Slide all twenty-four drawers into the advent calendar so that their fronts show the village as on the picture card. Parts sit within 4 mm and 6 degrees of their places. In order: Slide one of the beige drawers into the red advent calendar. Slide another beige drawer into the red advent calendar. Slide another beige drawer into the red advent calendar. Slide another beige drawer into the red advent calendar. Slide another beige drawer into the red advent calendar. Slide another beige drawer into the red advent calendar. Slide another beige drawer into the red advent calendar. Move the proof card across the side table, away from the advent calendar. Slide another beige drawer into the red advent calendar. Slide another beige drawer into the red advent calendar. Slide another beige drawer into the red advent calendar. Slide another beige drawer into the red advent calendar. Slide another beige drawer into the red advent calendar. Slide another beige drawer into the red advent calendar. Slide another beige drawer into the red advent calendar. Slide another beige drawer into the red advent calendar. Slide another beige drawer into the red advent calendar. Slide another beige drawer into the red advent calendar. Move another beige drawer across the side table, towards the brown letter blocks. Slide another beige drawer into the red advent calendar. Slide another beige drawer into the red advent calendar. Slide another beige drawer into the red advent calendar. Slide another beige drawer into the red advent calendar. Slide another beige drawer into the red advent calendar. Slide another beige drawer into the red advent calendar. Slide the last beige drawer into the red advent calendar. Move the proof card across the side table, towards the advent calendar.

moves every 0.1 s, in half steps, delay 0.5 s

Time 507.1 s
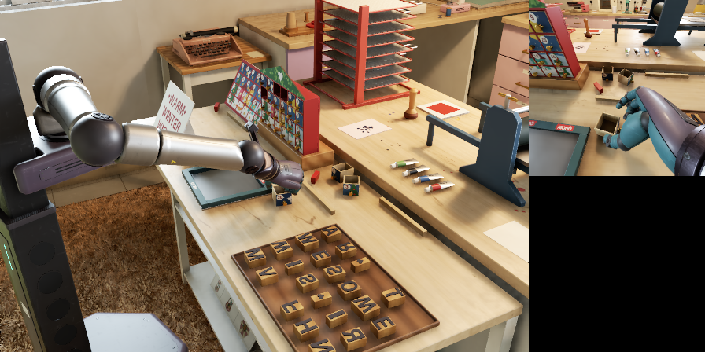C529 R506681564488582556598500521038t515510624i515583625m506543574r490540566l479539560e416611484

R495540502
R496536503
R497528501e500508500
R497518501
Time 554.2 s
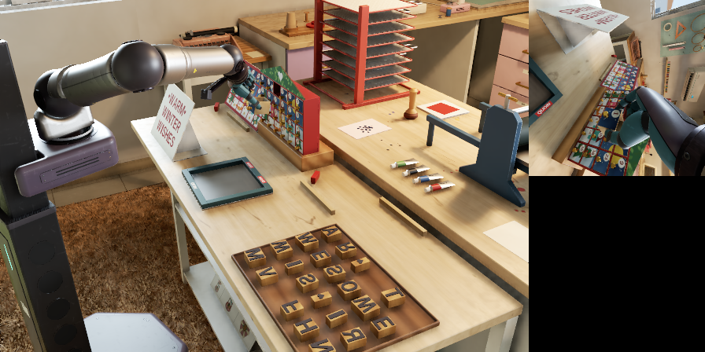C529 R485643625557578527457500590025t517519624i515573625m507545563r490543556l478542551e436579512

R531496540
R535500529
R532502521
R525502513
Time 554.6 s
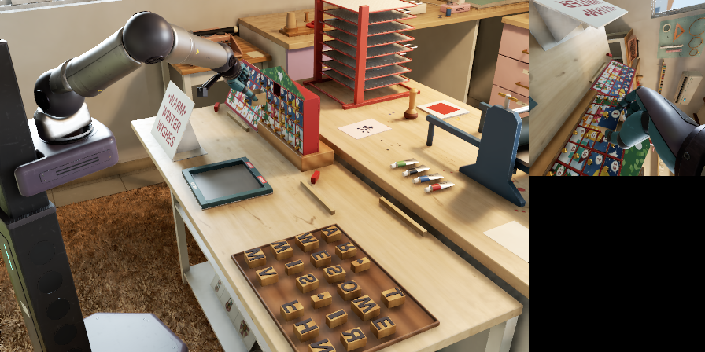C529 R484643639563572529458500591025t516519624i515573625m507545563r490543556l478542551e439569526

hold
R504500502501500498500
Rt499512498
hold
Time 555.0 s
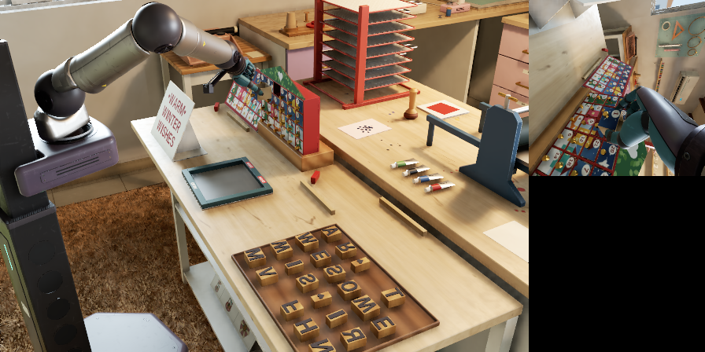C529 R489643646564571530458500591025t516519624i515573625m507545563r490543556l478542551e443572531

R498502499
hold
R504506500499498497500
R508508502500498496500
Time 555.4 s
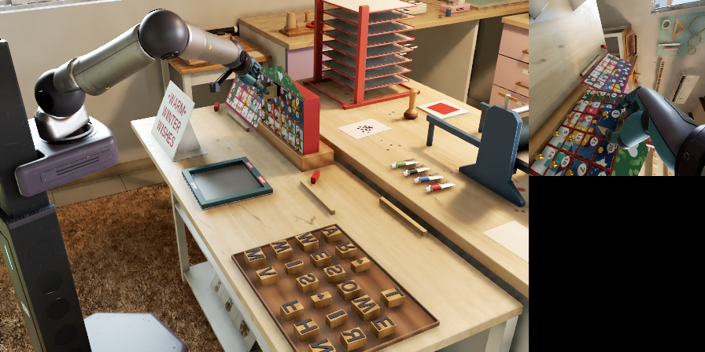C529 R492643647565570530458500591025t516519624i515573625m507545563r490543556l478542551e444573531

hold
hold
hold
R498502499
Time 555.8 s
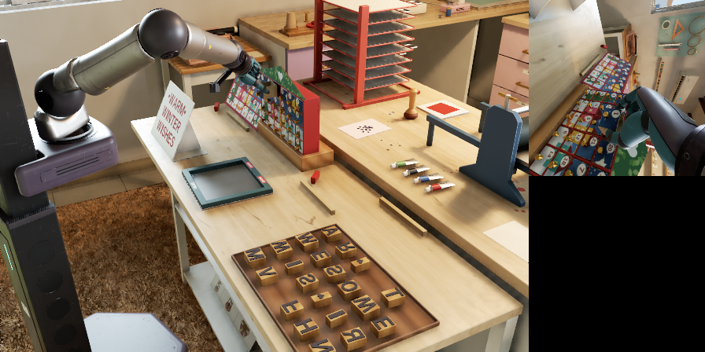C529 R492643647565570530458500591025t515519624i515573625m507545563r490543556l478542551e444574531

hold
hold
hold
R500500500501502503500
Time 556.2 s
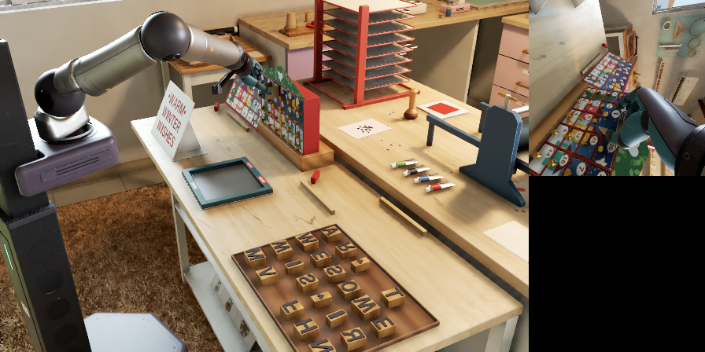C529 R493644648566569530457501590025t515519624i515573625m507545563r490543556l478542551e445575531

R500500500502506505500
R502502501
R502502501
R505504503
R509502505
R512502508
R514502507t502512498
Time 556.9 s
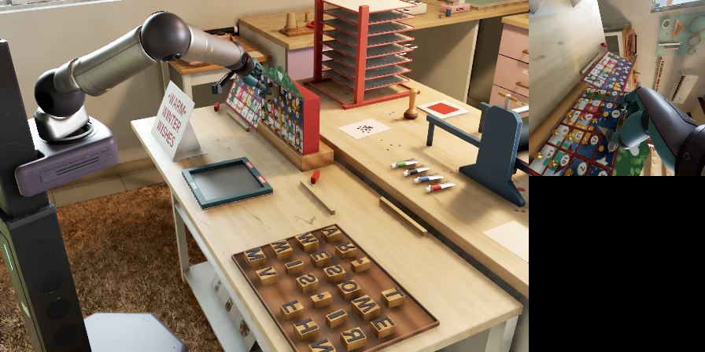C529 R493644647565570529459499591025t515519624i515573625m507545563r490543556l478542551e445574532

R516502508
R516502508
R518500509
R516502508
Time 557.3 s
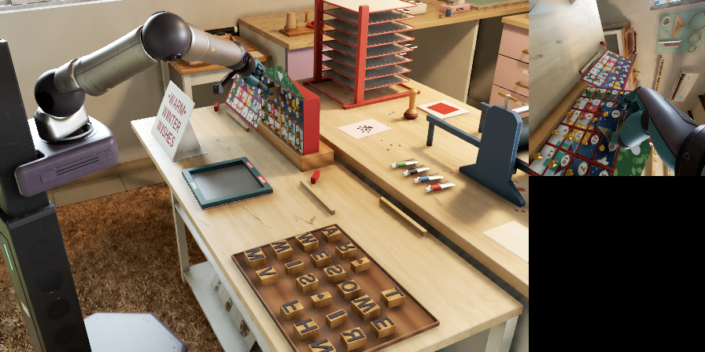C529 R495644648565570529459499591025t515519624i515573625m507545563r490543556l478542551e445575533

R511502505
hold
hold
hold
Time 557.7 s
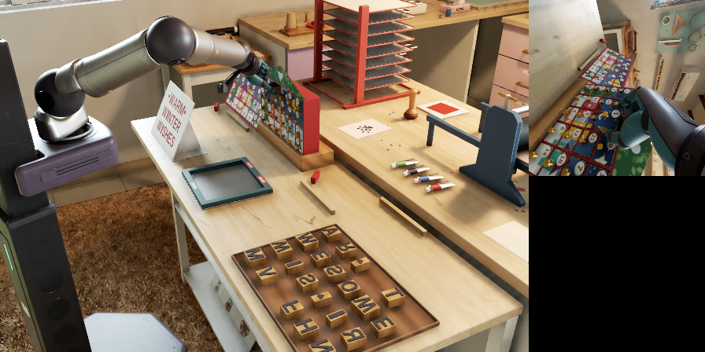C529 R498644650565570529459499591025t516519624i515573625m507545563r490543556l478542551e447578533

hold
hold
Rt500506499i500494499
Rt500499500i500499500
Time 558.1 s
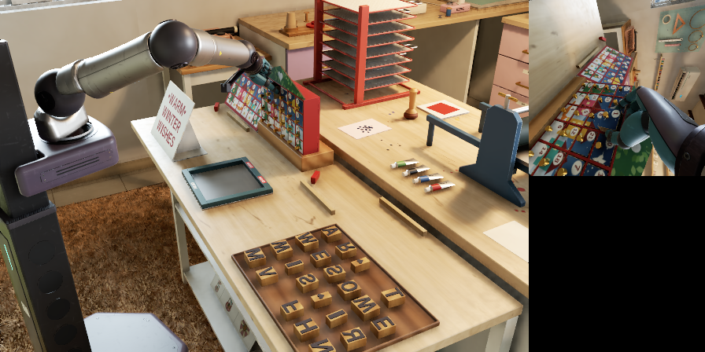C529 R500644651565570529459499591026t515518624i515573626m507545563r490543556l478542551e448580534

Rt500498500i500502500
Rt500496500i500504500
Rt500495500i500507500m500499503r500499502l500499501
Rt500495500m500499506r500498506l501498505
Rt500498500m500500507r500499504l500499504
Ri500501500m500500506r501498504l501498504
R492502498502500496500t500501500m500500506r500499505l500499504
R479502492505500489500l501499504
R471504487508500484500r500501503l500501503
